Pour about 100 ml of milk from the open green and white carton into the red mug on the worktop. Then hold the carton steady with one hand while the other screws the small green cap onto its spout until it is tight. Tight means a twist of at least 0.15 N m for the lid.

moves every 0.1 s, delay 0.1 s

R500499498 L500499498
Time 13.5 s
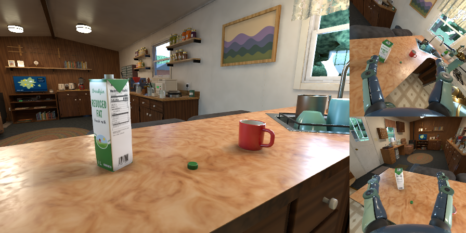C511 R547448322420507560560497580083t500451596i500549597e583507287 L443442276542522588585456470083t500550596i500451597e394476204

R499501502
R498505507499501501500
R495511513498501502500 L500500499
R491517520497501502500
R487525527496502503500
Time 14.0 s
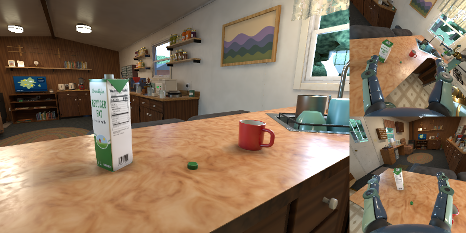C511 R546452327421507560560500580083t500450596i500549597e582509287 L443442276542522588585456470083t500550596i500451597e394476204

R483532533495503503500
R479537534495503502500
R475541532495502502500
R472543529495502501500
R469544525496502499500
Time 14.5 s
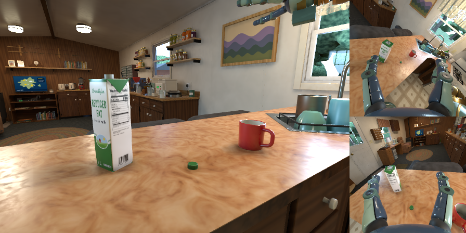C511 R534472346423509563564510577083t500450596i500549597e576519285 L443442276542522588585456470083t500550596i500451597e394476204

R466544520497501498500
R463544515
R461543509499500498500
R459542504500499497500e477518496
R456541500501498497500e474518496
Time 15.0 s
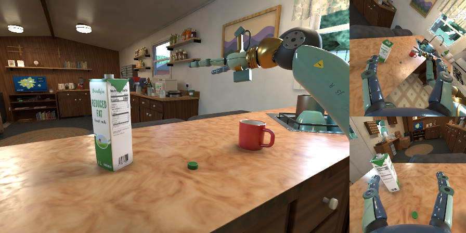C511 R514497355424515563565511575083t500450596i500549597e568528283 L443442276542522588585456470083t500550596i500451597e394476204

R454538495501497497500e475517495
R454535491502496496500e475515494
R455532488503496497500
R460526486503496497500
R466520486503497498500
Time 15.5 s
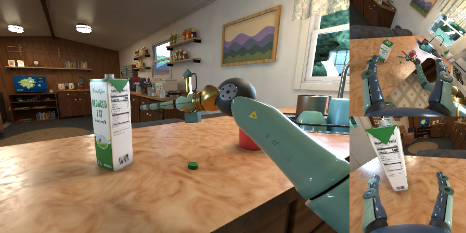C511 R489517352421517559560504580083t500450596i500549597e554537279 L443442276542522588585456470083t500550596i500451597e394475204

R475514489503498499500
R484509492502498499500
R492504495
R498501498
hold
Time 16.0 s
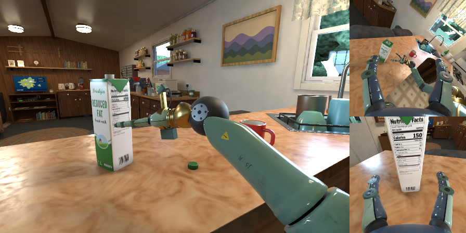C511 R478523347419517557557500582083t500450596i500549597e548541277 L443442276542522588585456470083t500550596i500451597e394476204

R501499499
hold
R498500501
R494501504
R488504509
R481506514
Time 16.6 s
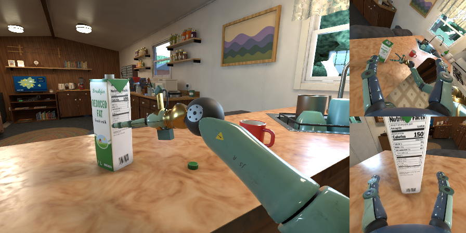C511 R476524349419517556557500582083t500450596i500549597e546541277 L443442276542522588585456470083t500550596i500451597e394476204

R476507517
R473507519e472493516
R474506518e473492515
R478504515e479491513
R486502510e485493510
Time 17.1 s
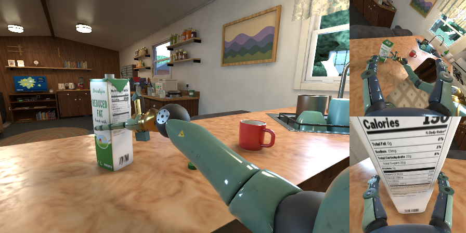C511 R462528359419517556557500582083t500450596i500549597e534538285 L443442276542522588585456470083t500550596i500451597e395475204

R492501505
R497500502 L502499499
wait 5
R501498499
hold
Ri500499501
hold
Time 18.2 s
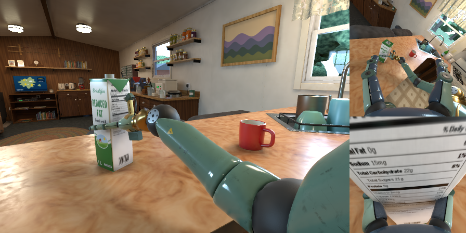C511 R459528361419517556557500582083t500450596i500550596e530536287 L443442276542522588585456470083t500550596i500451597e395475204

Rt500501500
Rt500505500i500499500
hold
Rt500505500
Rt500504500
hold
Rt500502500
Rt500502500
hold
Rt500502500
Rt500502501i500491503
Rt500519501i500464504
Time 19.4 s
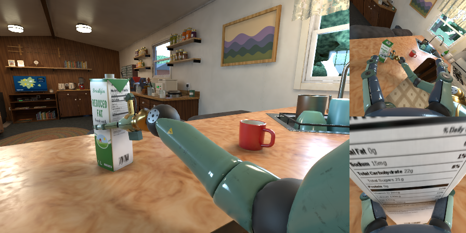C511 R459528361419517556557500582079t500460597i500550596e530536287 L443442276542522588585456470083t500550596i500451597e395475204

Rt500536494i500439490
Rt500546484i500432471
Rt500547482i500439472
Rt500547480i500441469
hold
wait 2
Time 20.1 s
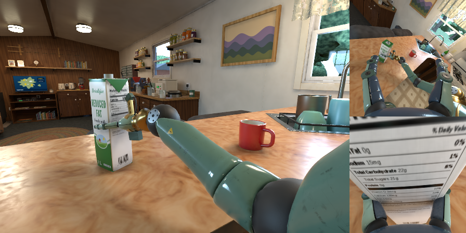C511 R459528361419517556557500582061t500464598i500535599e530536287 L443442276542522588585456470083t500550596i500451597e394475204

hold
R501499499
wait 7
R502499499
hold
hold
R502496499
R503492499
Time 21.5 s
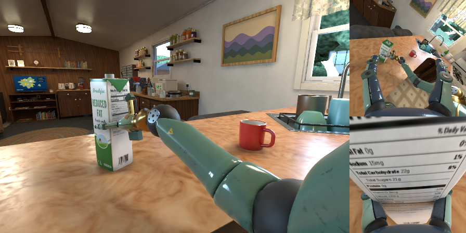C511 R459528361419517556557500582061t500465597i500536599e530536287 L443442276542522588585456470083t500550596i500451597e395475204

R506488501500501500500
R510486502500502501500
R517485503499504502500
R523486505498506503500
R531488507497507503500
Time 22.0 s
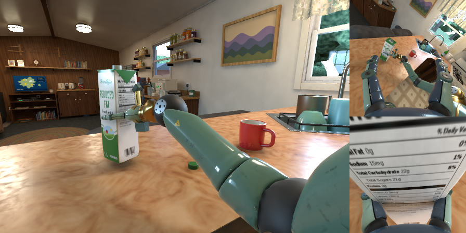C511 R464522363422517560561503579061t500465597i500536599e532536287 L443442276542522588585456470083t500550596i500451597e395475204

R537490509497509504500
R543493511497511505500e511503494
R547496512496512505500e511504493
R548497512496512506500e512503495
R548498513496512506500e512502496
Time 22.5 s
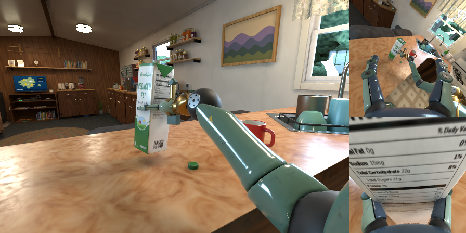C511 R487519369433515573574513565061t500465597i500537599e538537284 L443442276542522588585456470083t500550596i500451597e394475204

R548498513496512505500
R548498512495512505500
R547497512495512506500
R545498511496512507500
R540499510495511508500
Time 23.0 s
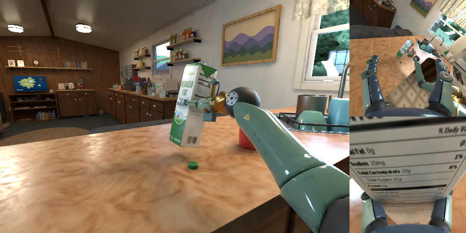C511 R513519376450515585585527545061t500466597i500537598e546538283 L443442276542522588585456470083t500550596i500451597e394475204

R534500509494509510500e500498502
R526501506494506512500e497499502
R519502504494505514500t500544482
R512504502493503516500
R507505501493502518500
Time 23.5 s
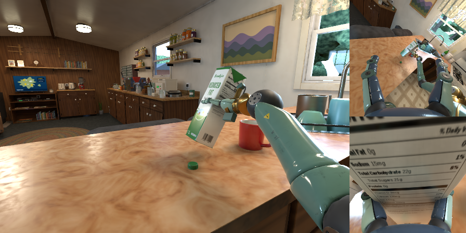C511 R528520381458515590581550530061t500467597i500538598e547537283 L443442276542522588585456470083t500550596i500451597e394475204

R504505500493501519500
R501505499493500519500
R501504499494500518500
R501504499494500518500
R501503499494500517500
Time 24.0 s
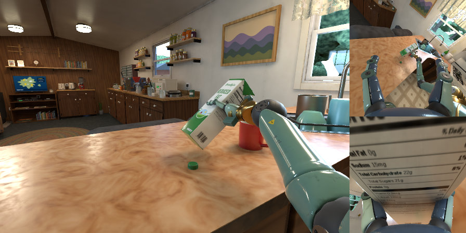C511 R530524381455511589559578521061t500468597i500539597e544538283 L443442276542522588585456470083t500550596i500451597e394475204

R501502498494500516500
R501501498495500514500t500541483i500438471e491500502
R500499499496500512500
R499499499496500510500
R499499499497500508500
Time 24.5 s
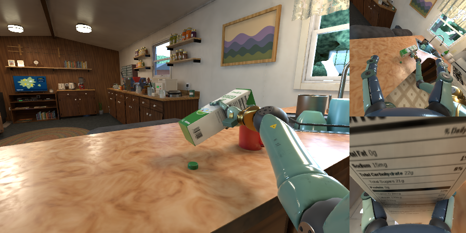C511 R530525381453506588536592513061t500468597i500540597e540538283 L443442276542522588585456470083t500550596i500451597e394475204

R500498499498500506500
R501497498499500504500
hold
hold
hold
hold
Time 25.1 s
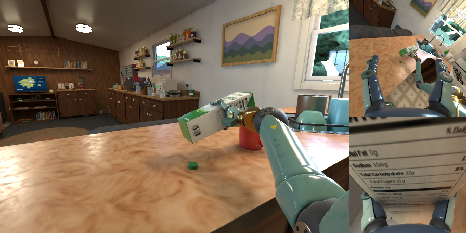C511 R530525381452505588529595511061t500469597i500540597e539538283 L443442276542522588585456470083t500550596i500451597e394475204

R500498499
R499498499
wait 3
R500498499499500502500
R500498499499500503500
R500497498499500504500
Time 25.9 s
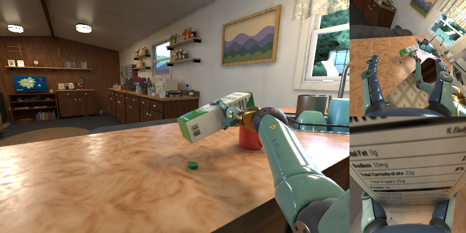C511 R529525381452505588529595510061t500469597i500540597e539538283 L443442276542522588585456470083t500550596i500451597e394475204

R500496498498500505500
R500496499498500505500
R500496499498501506500
R500496498498501507500
R500495498498500507500t500539484i500436471
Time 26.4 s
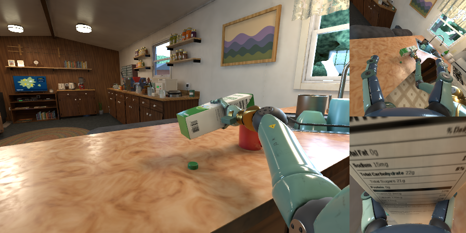C511 R529524381452503588520598507061t500469597i500540597e538538283 L443442276542522588585456470083t500550596i500451597e394475204

R500495499498500506500
R500495499498500505500
R500495499498500504500
R501496499499500503500t500543477i500438463
R501496499499500503500
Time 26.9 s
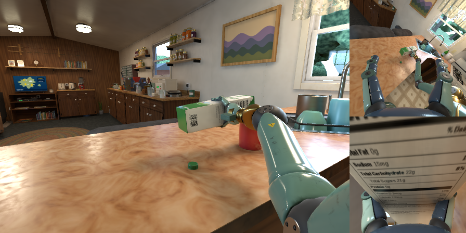C511 R529523381452502588510599503061t500469597i500540597e537538283 L443442276542522588585456470083t500550596i500451597e394475204

R500496499
R500496498499500502500
R500497498499500502500t500543476i500438463
R501497499500500502500
R501496499500500502500
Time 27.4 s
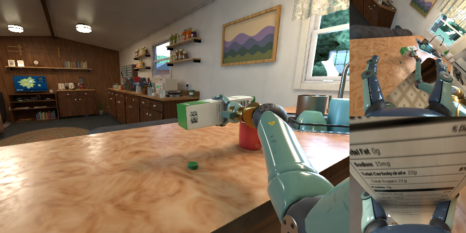C511 R529522381452501588506600502061t500470596i500542596e536538283 L443442276542522588585456470083t500550596i500451597e394475204

R500496499499500502500
R500497499499500502500
R500497499499500502500
R500497499499500503500
R501496499
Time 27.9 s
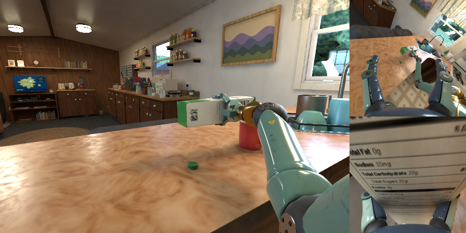C511 R529521381452501588502600501061t500471596i500542595e536538284 L443442276542522588585456470083t500550596i500451597e394475204

R501496499499500502500
R500496498499500502500
R500497498499500502500e495499502
R501497499500500502500
R501496499500500502500
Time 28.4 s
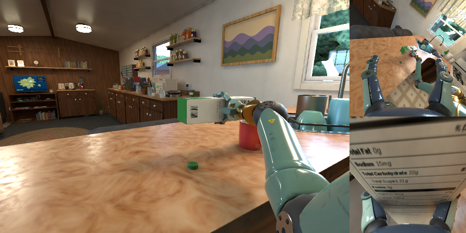C511 R529520381452500588498600499060t500471596i500542595e535538284 L443442276542522588585456470083t500550596i500451597e394475204

R500497499499500502500
R500497499499500502500
hold
R501497499500500501500
hold
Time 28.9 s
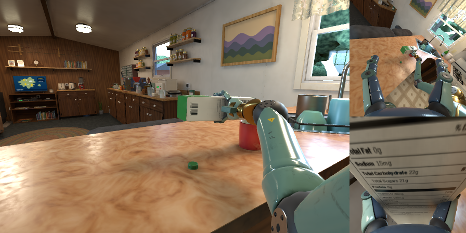C511 R529519381452499588494600498060t500471596i500542595e534537285 L443442276542522588585456470083t500550596i500451597e394475204

R501497499499500501500
hold
hold
hold
hold
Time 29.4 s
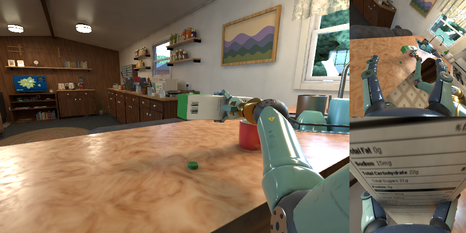C511 R529518381452499588493600497060t500471596i500542595e534537285 L443442276542522588585456470083t500550596i500451597e394475204

hold
hold
hold
hold
hold
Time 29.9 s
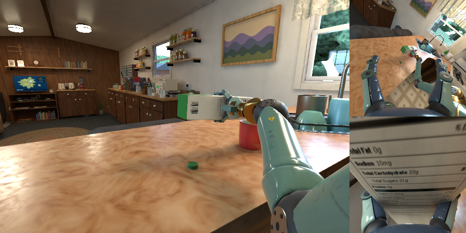C511 R529518381452499588493600497060t500471596i500542595e534537285 L443442276542522588585456470083t500550596i500451597e394475204

hold
hold
hold
hold
hold
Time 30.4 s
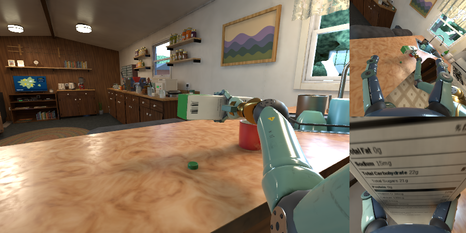C511 R529518381452499588493600497060t500471596i500542595e534537285 L443442276542522588585456470083t500550596i500451597e394475204

R500499498501500499500
hold
R500500499501500498500
R500501499
R500501499501500497500
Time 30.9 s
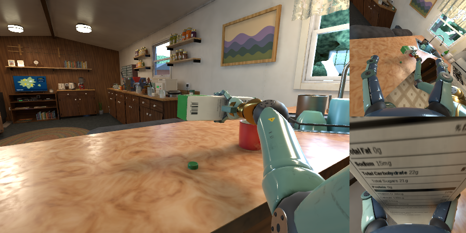C511 R529519381452499588494600498060t500471596i500542595e534537285 L443442276542522588585456470083t500550596i500451597e394475204

R500501499501500496500
R500501499501500496500
R500501498501500497500
R500501498501500497500
R500501499501500497500
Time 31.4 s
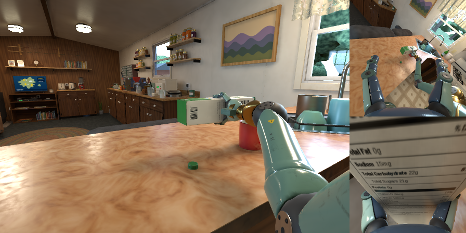C511 R529520381452500588500600500060t500471596i500542595e535538284 L443442276542522588585456470083t500550596i500451597e394475204

R500501499501500497500
R500500499501500498500
R500500499
hold
hold
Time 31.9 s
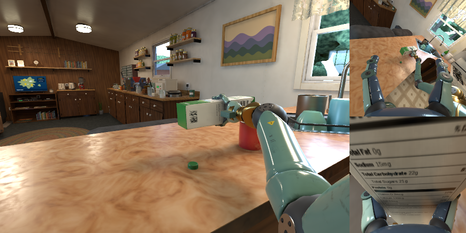C511 R529522381452501588505600502060t500471596i500542595e536538284 L443442276542522588585456470083t500550596i500451597e394475204

hold
hold
hold
hold
hold
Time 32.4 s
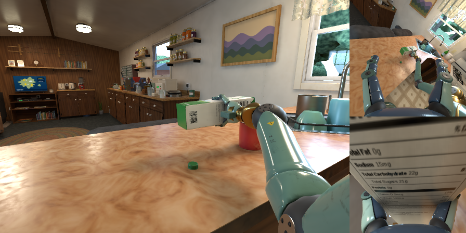C511 R529522381452501588505600502060t500471596i500542595e536538284 L443442276542522588585456470083t500550596i500451597e394475204

hold
hold
hold
hold
hold
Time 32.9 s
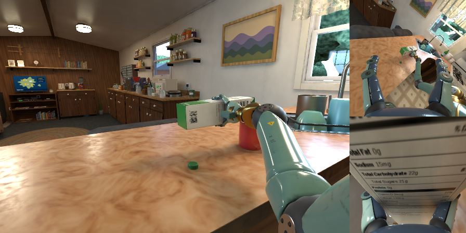C511 R529522381452501588505600502060t500471596i500542595e536538284 L443442276542522588585456470083t500550596i500451597e394475204

hold
hold
hold
hold
hold
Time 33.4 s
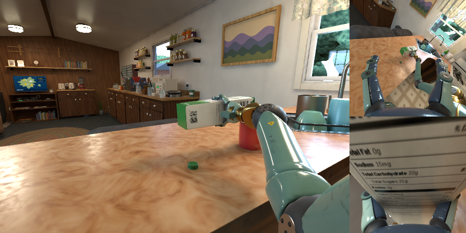C511 R529522381452501588505600502060t500471596i500542595e536538284 L443442276542522588585456470083t500550596i500451597e394475204

hold
hold
R501498498
R501497498500500501500
hold
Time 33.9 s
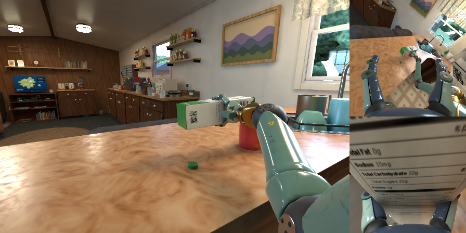C511 R529522381452501588505600502060t500471596i500542595e536538284 L443442276542522588585456470083t500550596i500451597e394475204

R500497499499500501500
R500497499499500502500
R501497499499500502500
R501497499499500502500
R501496499500500502500
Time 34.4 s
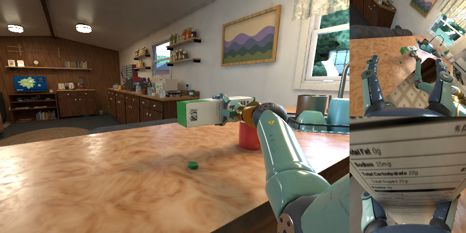C511 R529521381452501588502600500060t500471596i500542595e536538284 L443442276542522588585456470083t500550596i500451597e394475204

R500496499500500502500
R500496499499500502500
R501497499499500502500
R501497499499500502500
R501496499499500502500
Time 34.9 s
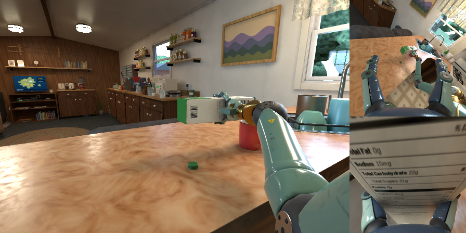C511 R529520381452500588498600499060t500471596i500542595e535538284 L443442276542522588585456470083t500550596i500451597e394475204

R501496499500500502500
R501497499500500502500
R500497499499500502500
hold
R500498499500500501500
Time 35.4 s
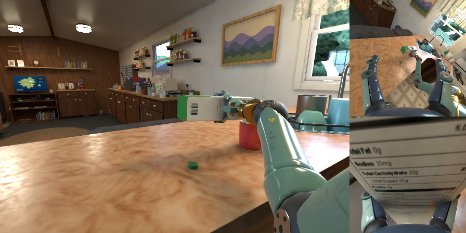C511 R529519381452499588494600498060t500471596i500542595e535537285 L443442276542522588585456470083t500550596i500451597e394475204

R501498499
hold
hold
hold
hold
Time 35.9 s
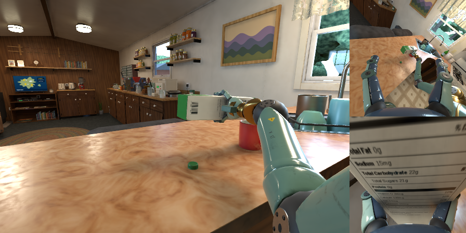C511 R529518381452499588493600498060t500471596i500542595e535537285 L443442276542522588585456470083t500550596i500451597e394475204

hold
R500499499500500499500
R500500499500500498500
R500501498501500498500
R500501498501500497500
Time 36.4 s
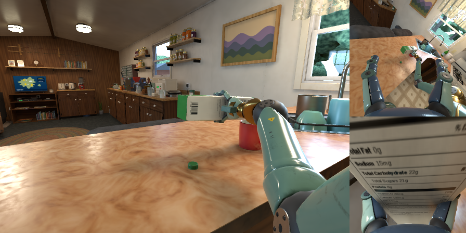C511 R529519381452499588494600498060t500471596i500542595e535537285 L443442276542522588585456470083t500550596i500451597e394475204

R500501499501500497500
R500501499501500497500
R500501499501500497500
R500501499502500497500
R500501498501500497500
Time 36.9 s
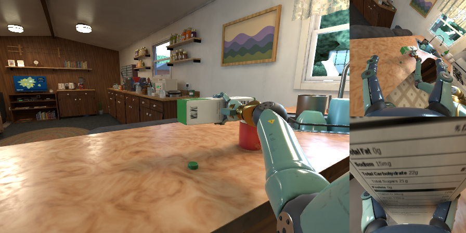C511 R529520381452500588500600500060t500471596i500542595e536538284 L443442276542522588585456470083t500550596i500451597e394475204

Re497499501
R500499499501500499500
hold
hold
hold
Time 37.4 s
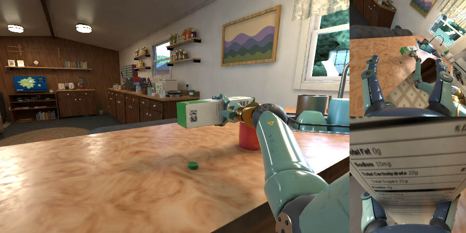C511 R529521381452500588503600501060t500471596i500542595e535538284 L443442276542522588585456470083t500550596i500451597e394475204

hold
hold
hold
hold
hold
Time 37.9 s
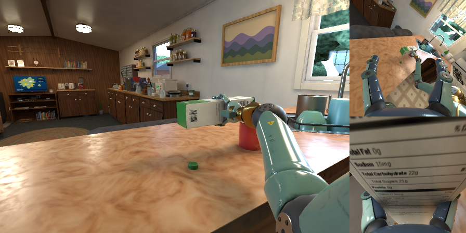C511 R529521381452500588503600501060t500471596i500542595e535538284 L443442276542522588585456470083t500550596i500451597e394475204

hold
hold
hold
hold
hold
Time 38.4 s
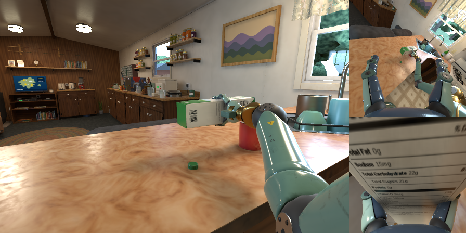C511 R529521381452500588503600501060t500471596i500542595e535538284 L443442276542522588585456470083t500550596i500451597e394475204

hold
R501500499500500498500
R501500499501500497500
R501501499502500495500
R500502498502500493500
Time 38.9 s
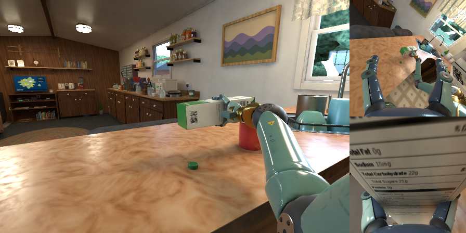C511 R529522381452501588505600502060t500471596i500542595e536538284 L443442276542522588585456470083t500550596i500451597e394475204

R500503498503500491500
R501503499504500488500
R501502499505500486500
R501501499506500484500
R501500499507500482500
